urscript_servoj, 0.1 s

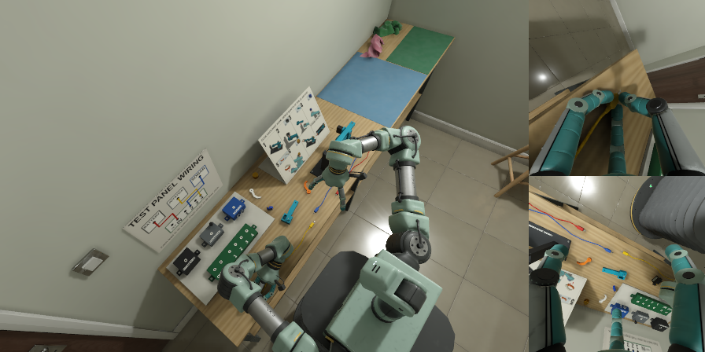R joints 109 60 -77 125 -117 138 108, 353 -284 1114, 0 0 -100, 0 100 0, 142, tips 0 -82 147, 71 41 147, -71 41 147. L joints 86 2 -128 97 -139 140 141, 370 181 841, -11 84 -53, -7 52 85, 11, tips 0 12 147, 13 -7 148, -13 -7 148. Torso joints 357. Base. Camera 142 212 2069, 41 -34 -85, -75 -65 -10
servoj([1.9002, 1.0484, -1.3404, 2.1826, -2.0386, 2.4071, 1.8804]) # right
rq_move(0) # right
set_thumb([0.000, -0.082, 0.147]) # right
set_index([0.071, 0.041, 0.147]) # right
set_middle([-0.071, 0.041, 0.147]) # right
servoj([1.5044, 0.0316, -2.2312, 1.7014, -2.4194, 2.4517, 2.4661]) # left
rq_move(235) # left
set_thumb([0.000, 0.012, 0.147]) # left
set_index([0.013, -0.007, 0.148]) # left
set_middle([-0.013, -0.007, 0.148]) # left
set_torso([0.357])
set_base([0.000, 0.000, 0.0000])

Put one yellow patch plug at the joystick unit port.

servoj([1.5241, 0.0291, -2.2244, 1.7128, -2.4079, 2.4614, 2.4602]) # left
rq_move(255) # left
set_thumb([0.000, 0.011, 0.147]) # left
set_index([0.008, -0.006, 0.146]) # left
set_middle([-0.008, -0.006, 0.147]) # left
